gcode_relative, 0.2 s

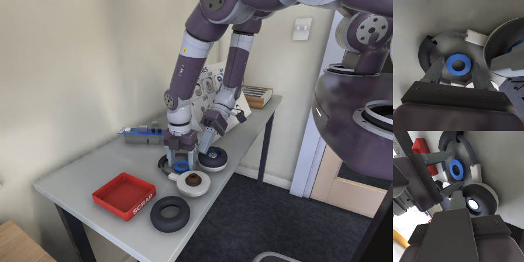R 432 -5 64, 17 70 -69, -17 -67 -72, 0. L 488 37 18, 0 0 -100, -100 2 0, 66. Base. Camera 224 519 412, 36 -82 -45, -92 -39 -1

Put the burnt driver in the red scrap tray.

T2 G91 G1 X-1.8 Y2.0 Z24.8
